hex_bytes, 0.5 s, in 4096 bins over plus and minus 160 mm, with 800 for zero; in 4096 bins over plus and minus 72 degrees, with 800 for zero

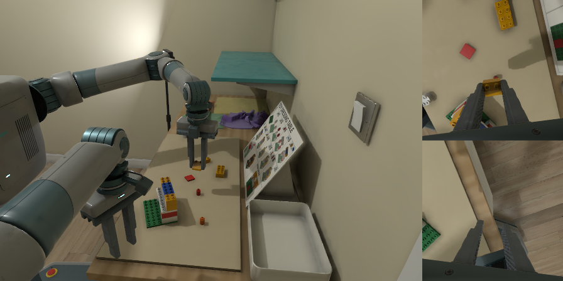R -197 486 440, 0 100 0, -55 0 -83, 36. L -40 476 787, 0 100 1, 96 0 -27, 31. Base. Camera 1384, 1 44 90, 100 -2 0

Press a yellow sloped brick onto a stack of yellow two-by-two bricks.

803804801800800800B8A23362B7DA8027FF54BD71800800800
